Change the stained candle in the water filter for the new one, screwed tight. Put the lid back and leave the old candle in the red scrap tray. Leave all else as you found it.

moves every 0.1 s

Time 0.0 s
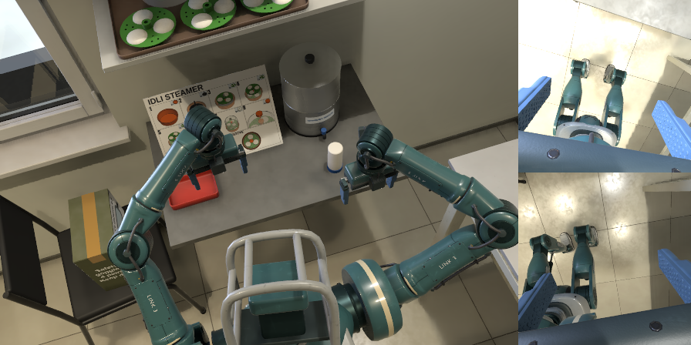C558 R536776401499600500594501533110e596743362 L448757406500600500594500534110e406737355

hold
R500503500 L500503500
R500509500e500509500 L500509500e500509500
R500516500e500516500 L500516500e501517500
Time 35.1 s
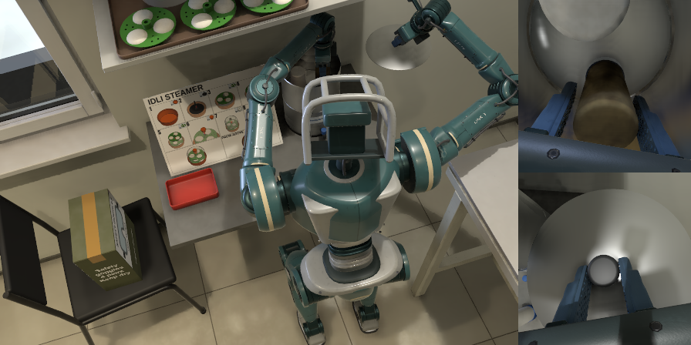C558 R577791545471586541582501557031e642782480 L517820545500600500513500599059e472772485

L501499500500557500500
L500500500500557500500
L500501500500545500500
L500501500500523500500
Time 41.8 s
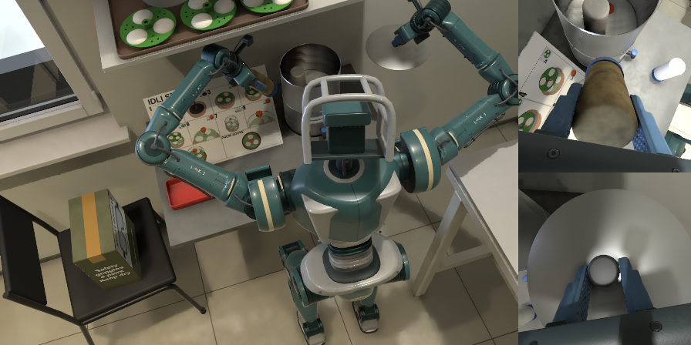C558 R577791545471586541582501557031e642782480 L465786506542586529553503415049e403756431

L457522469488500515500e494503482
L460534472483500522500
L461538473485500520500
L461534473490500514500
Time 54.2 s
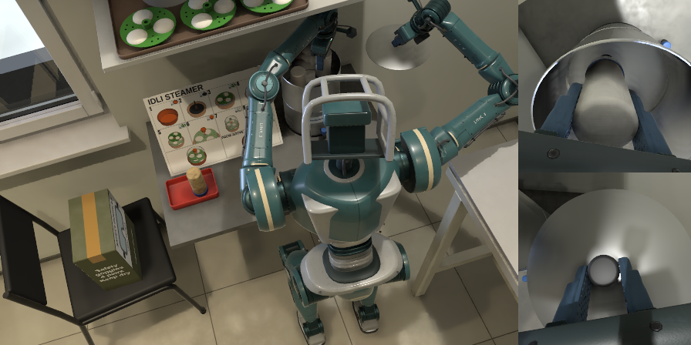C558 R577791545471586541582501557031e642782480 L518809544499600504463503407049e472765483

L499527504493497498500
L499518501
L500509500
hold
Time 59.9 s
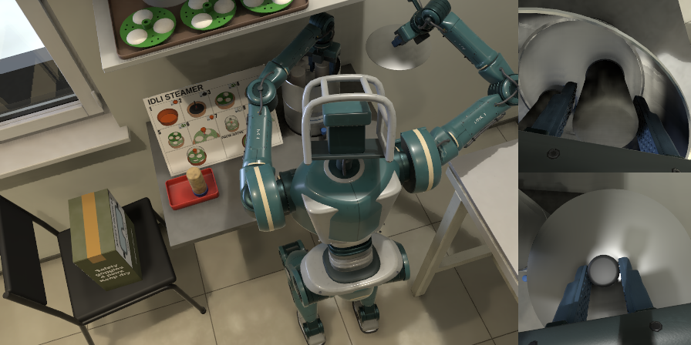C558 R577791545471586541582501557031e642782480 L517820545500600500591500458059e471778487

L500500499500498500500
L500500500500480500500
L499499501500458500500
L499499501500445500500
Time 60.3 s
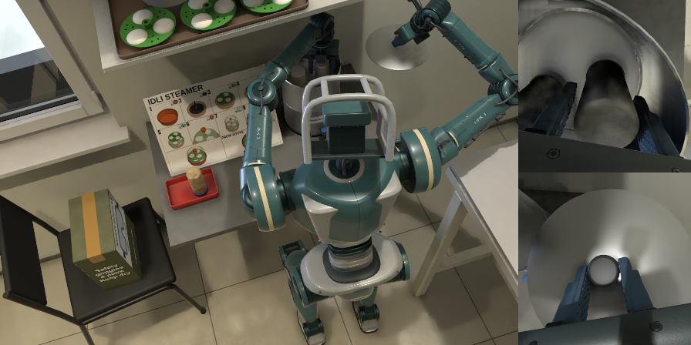C558 R577791545471586541582501557031e642782480 L517820545500600500600500496059e471778487

L500499500500442500500
L501500500500442500500
L500500500500442500500
L500500500500442500500
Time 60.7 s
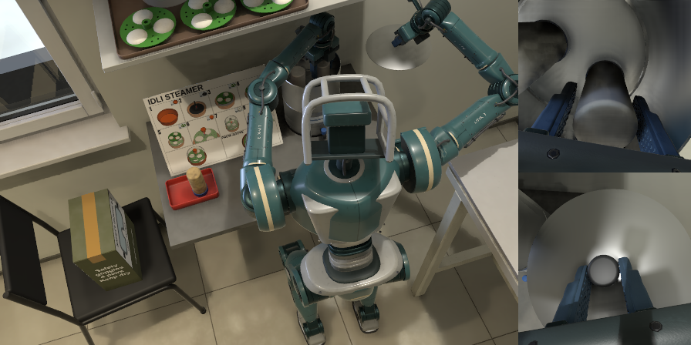C558 R577791545471586541582501557031e642782480 L517820545500600500570500572059e471778487

L500500500500442500500
L500500500500442500500
L500499500500442500500
L500499500501442500500
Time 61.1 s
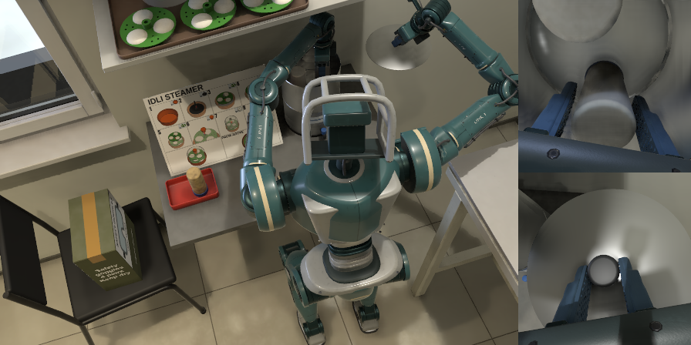C558 R577791545471586541582501557031e642782480 L517820545500600500505500600059e472777487

L500500499501442500500
L499500499500442500500
L500500500500442500500
L500500500500442500500
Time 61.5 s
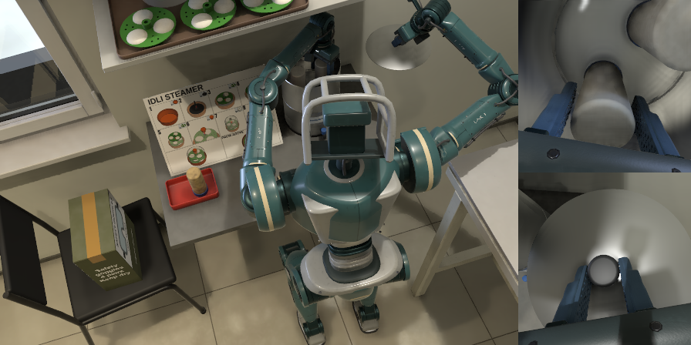C558 R577791545471586541582501557031e642782480 L517820545500600500429500570059e471776486

L500501500500442500500
L500500500500441500500
L500500499500442500500
L500499499500442500500
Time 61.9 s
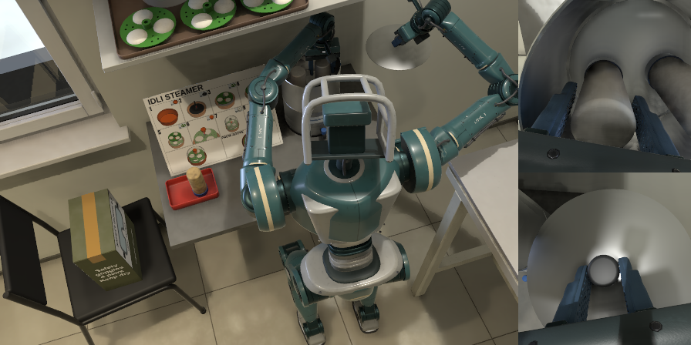C558 R577791545471586541582501557031e642782480 L517820545500600500401500483059e472776486

L500500500500442500500
L500500500500442500500
L500500499500444500500
L499499499500461500500
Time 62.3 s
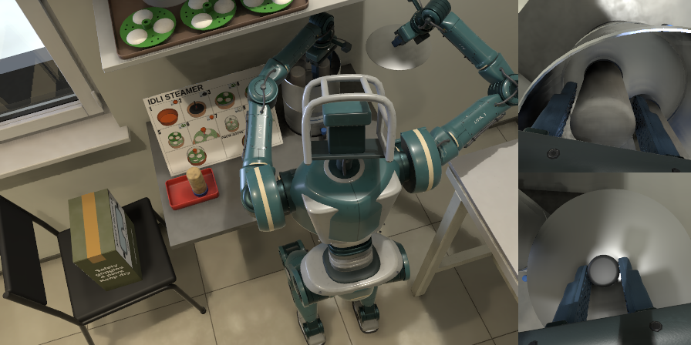C558 R577791545471586541582501557031e642782480 L517820545500600500437500422059e471775486

L500499500500483500500
hold
L500500500500500500460
L500500500500500500460
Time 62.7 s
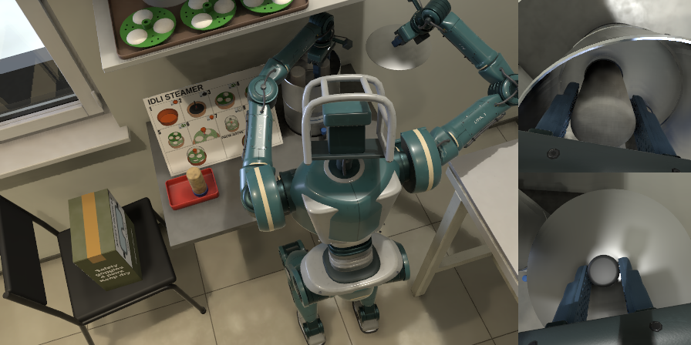C558 R577791545471586541582501557031e642782480 L517820545500600500450500413050e471775486

L500500500500500500460
L500500499500500500490
L500500499500502500490
L499500499500519500490
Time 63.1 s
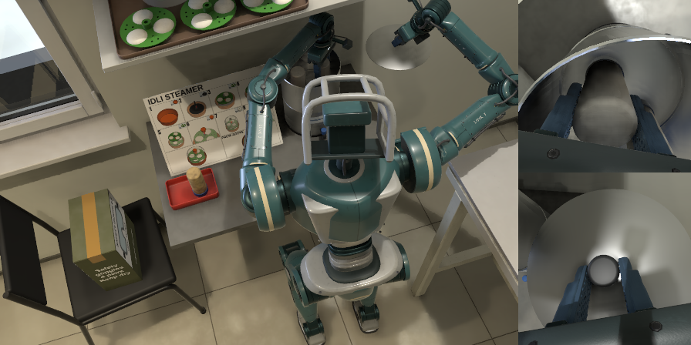C558 R577791545471586541582501557031e642782480 L517820545500600500447500415049e471774486

L499501500500541500500
L499501500500554500500
L499501500500558500500
L500501500500559500500
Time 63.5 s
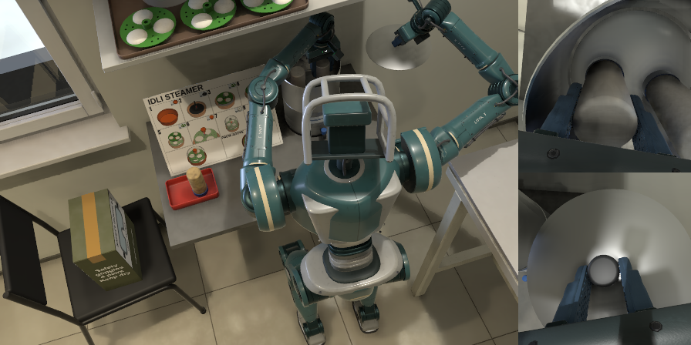C558 R577791545471586541582501557031e642782480 L517820545500600500403500475049e471775486

L499501500500559500500
L499501500500558500500
L499501500500558500500
L499501500500558500500
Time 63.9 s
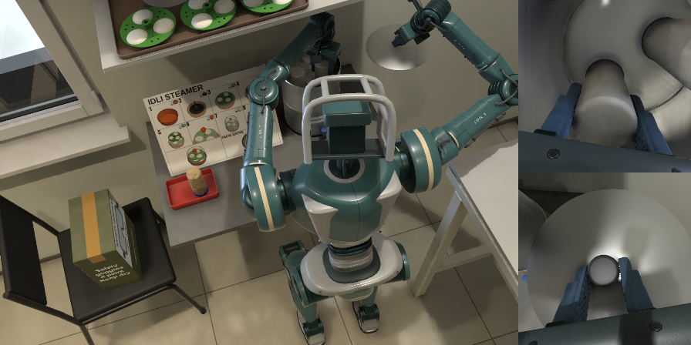C558 R577791545471586541582501557031e642782480 L517820545500600500417500556049e472776486

L499501500500559500500
L498501500500558500500
L498501500500558500500
L498500500500558500500
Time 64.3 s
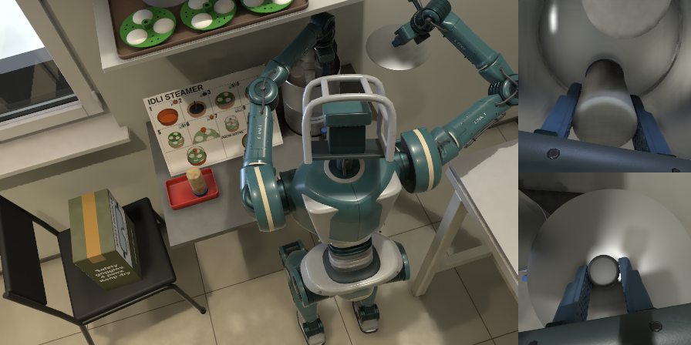C558 R577791545471586541582501557031e642782480 L517820545500600500486500599049e472777487

L498500500500558500500
L498500500500558500500
L498500500500558500500
L498500500500558500500
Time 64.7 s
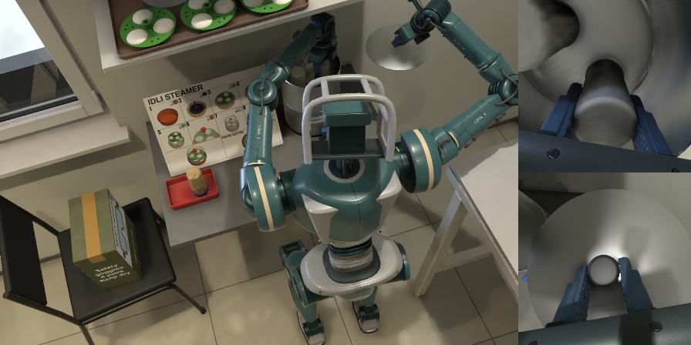C558 R577791545471586541582501557031e642782480 L517820545500600500564500577049e471778487

L498500501500558500500
L498500501500558500500
L499500501500558500500
L499500501500558500500
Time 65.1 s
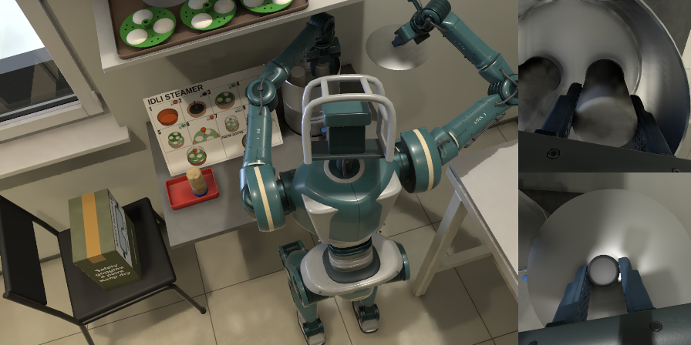C558 R577791545471586541582501557031e642782480 L517820545500600500600500504049e471779487

L499500501500557500500
L499500501500539500500
L499500501500517500500
hold
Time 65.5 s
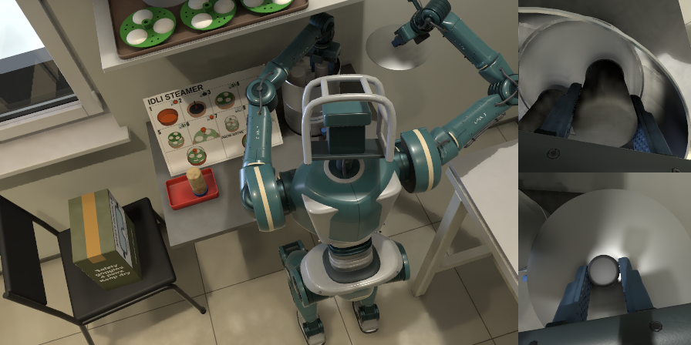C558 R577791545471586541582501557031e642782480 L517820545500600500591500459049e470779487

hold
L500500501500499500514
L500500501500499500509
hold
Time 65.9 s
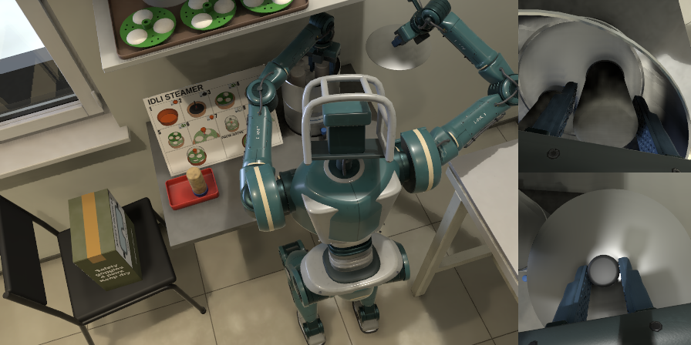C558 R577791545471586541582501557031e642782480 L517820545500600500591500459058e471779487

hold
L500500499500499500500
L500500500500482500500
L500500500500459500500
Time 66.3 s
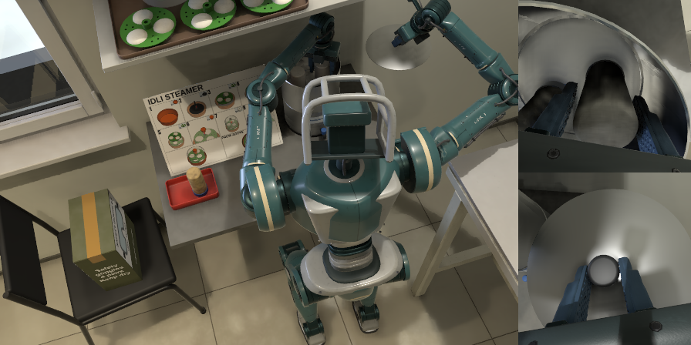C558 R577791545471586541582501557031e642782480 L517820545500600500597500475058e471779487

L500499500500445500500
L500499500500442500500
L500500500500442500500
L500500499500442500500
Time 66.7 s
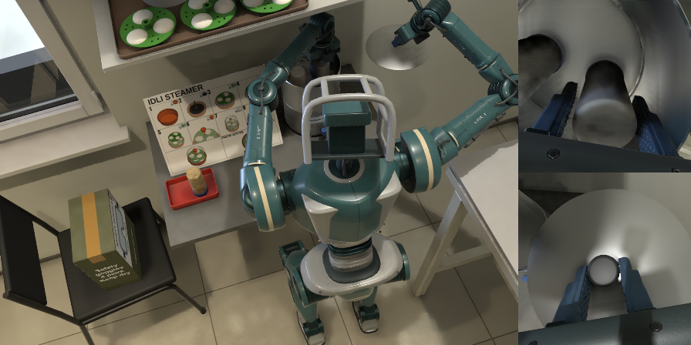C558 R577791545471586541582501557031e642782480 L517820545500600500583500555058e471778487

L500500499500442500500
L500500500500442500500
L500500501500443499500
L500500500500442500500
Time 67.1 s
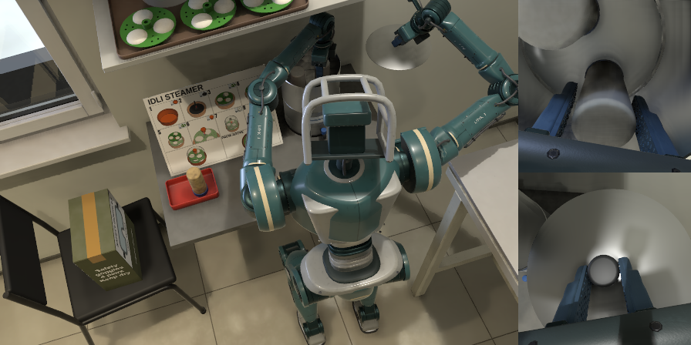C558 R577791545471586541582501557031e642782480 L517820545500600500515500599058e471778487

L499500500500441500500
L500500500500442500500
L500500500501442500500
L500500500500442500500
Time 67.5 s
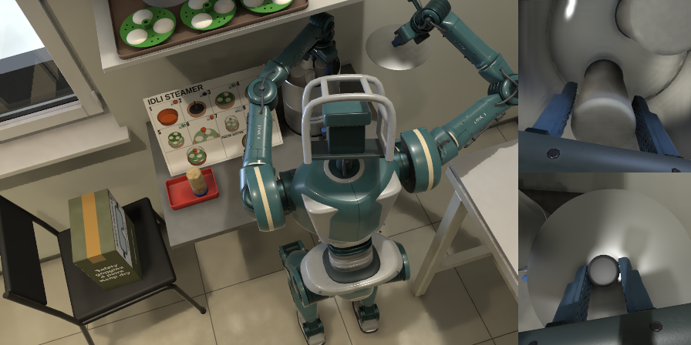C558 R577791545471586541582501557031e642782480 L517820545500600500445500584058e471777487

L500499500500442500500
L500499500500442500500
L500500500500442500500e501494499
L500501500500442500500
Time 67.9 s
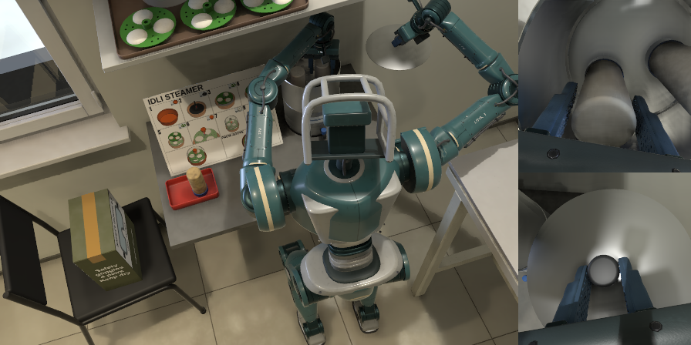C558 R577791545471586541582501557031e642782480 L517820545500600500400500504058e471776486

L500500500500442500500
L500500499500443500500
L500500499500443500500
L500500500500443500500
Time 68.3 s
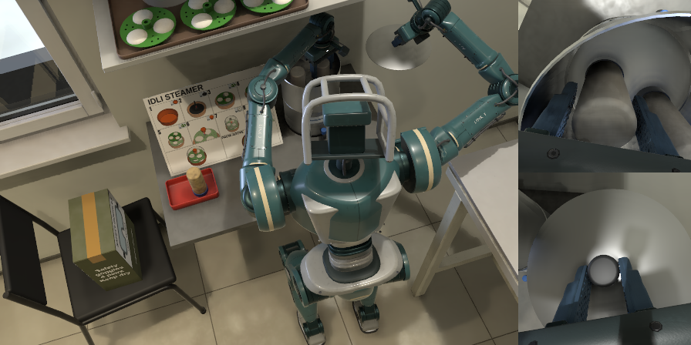C558 R577791545471586541582501557031e642782480 L517820545500600500429500430058e471775486

L500500500500460500500
L500500500500483500500
hold
L500500500500500500460
